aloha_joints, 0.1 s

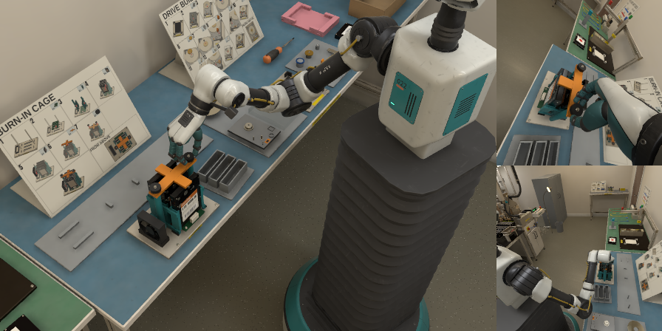R joints 17 30 114 32 -91 7, 489 -335 1057, 0 0 -100, 99 12 0, 26, tips 15 26 125, 24 66 126, 6 66 126, -10 40 66, -21 39 60. Torso joints 454. Base. Camera 934 601 2154, -38 -55 -74, -83 56 1
[0.304, 0.527, 1.997, 0.561, -1.591, 0.116, 0.27, 0.015, 0.026, 0.125, 0.024, 0.066, 0.126, 0.006, 0.066, 0.126, -0.010, 0.040, 0.066, -0.021, 0.039, 0.060, 0.454, 0.000, 0.000, 0.000]

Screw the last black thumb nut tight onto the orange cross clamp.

[0.305, 0.525, 1.996, 0.561, -1.591, 0.116, 0.22, 0.015, 0.025, 0.124, 0.024, 0.060, 0.126, 0.006, 0.060, 0.126, -0.010, 0.040, 0.066, -0.021, 0.039, 0.059, 0.454, 0.000, 0.000, 0.000]
